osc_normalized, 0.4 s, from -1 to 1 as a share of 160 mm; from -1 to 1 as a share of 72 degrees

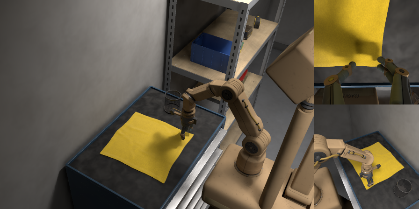R 378 -43 38, 1 -4 -100, 8 -100 4, 45, tips 0 -30 122, 10 29 123, -10 29 123. Camera -66 1009 1176, 38 -66 -65, -85 -53 4

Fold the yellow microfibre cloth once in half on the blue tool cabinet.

[0.013, 0.002, -0.047, 0.000, 0.000, 0.000, 0.14, 0.000, 0.000, 0.000, 0.000, 0.000, 0.000, 0.000, 0.000, 0.000]
